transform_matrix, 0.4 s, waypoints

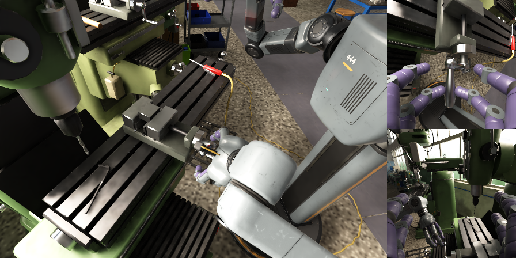R 464 -117 1439, 69 73 -7, 73 -69 -1, 151, tips 22 -87 176, 22 87 176, -22 87 176, -22 -87 176. L 538 89 1092, 6 -63 -77, -53 -68 51, 78, tips 22 49 176, 22 -48 176, -22 -20 172, -22 16 170. Camera 670 401 1575, -14 -65 -74, -99 16 5
right matrix: 0.056 0.726 0.685 0.464 0.044 -0.687 0.725 -0.117 0.997 -0.011 -0.070 1.439; gripper: 0.151; thumb: 0.022 -0.087 0.176; index: 0.022 0.087 0.176; middle: -0.022 0.087 0.176; ring: -0.022 -0.087 0.176
left matrix: 0.847 -0.528 0.062 0.538 -0.375 -0.676 -0.634 0.089 0.377 0.514 -0.771 1.092; gripper: 0.078; thumb: 0.022 0.049 0.176; index: 0.022 -0.048 0.176; middle: -0.022 -0.020 0.172; ring: -0.022 0.016 0.170

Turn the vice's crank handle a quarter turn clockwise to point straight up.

right matrix: 0.056 0.727 0.684 0.463 0.044 -0.687 0.726 -0.116 0.997 -0.010 -0.070 1.439
left matrix: 0.768 -0.604 0.214 0.525 -0.479 -0.763 -0.435 0.075 0.426 0.231 -0.875 1.112; thumb: 0.022 0.048 0.176; middle: -0.022 -0.005 0.165; ring: -0.022 0.004 0.165
